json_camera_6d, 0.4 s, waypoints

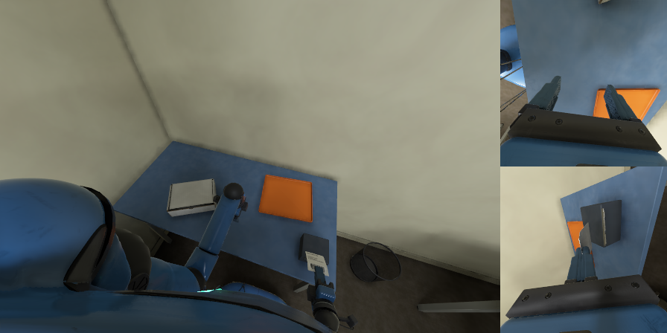R 259 396 659, 23 -32 92, -13 93 35, 0. L -53 218 852, 4 54 84, 32 -81 50, 82. Base. Camera 934, 0 -64 -77
{"right": {"position": [0.259, 0.396, 0.659], "rotation": [0.964, 0.204, -0.173, -0.133, 0.926, 0.353], "gripper": 0.000}, "left": {"position": [-0.053, 0.218, 0.852], "rotation": [-0.948, -0.246, 0.204, 0.317, -0.807, 0.498], "gripper": 0.082}, "base": [0.000, 0.000, 0.000]}

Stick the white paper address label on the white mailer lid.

{"right": {"position": [0.260, 0.397, 0.658], "rotation": [0.964, 0.204, -0.172, -0.133, 0.926, 0.353], "gripper": 0.000}, "left": {"position": [-0.052, 0.218, 0.852], "rotation": [-0.948, -0.246, 0.204, 0.317, -0.807, 0.498], "gripper": 0.082}, "base": [0.000, 0.000, 0.000]}
